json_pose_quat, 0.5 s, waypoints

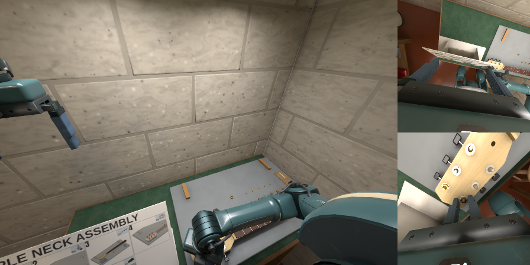R 249 -102 67, 1 2 -100, -64 -77 -2, 21. L 414 184 488, 0 0 -100, 0 -100 0, 110. Base. Head -22 32. Camera 112 -33 649, 79 -32 -53, -37 -93 0
{"right": {"position": [0.249, -0.102, 0.067], "rotation": [0.012, -0.940, 0.340, 0.000], "gripper": 0.021}, "left": {"position": [0.414, 0.184, 0.488], "rotation": [0.000, -1.000, 0.000, 0.000], "gripper": 0.110}, "base": [0.000, 0.000, 0.000], "head": [-0.383, 0.560]}

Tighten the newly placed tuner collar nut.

{"right": {"position": [0.248, -0.103, 0.067], "rotation": [0.008, -0.981, -0.196, -0.004]}}
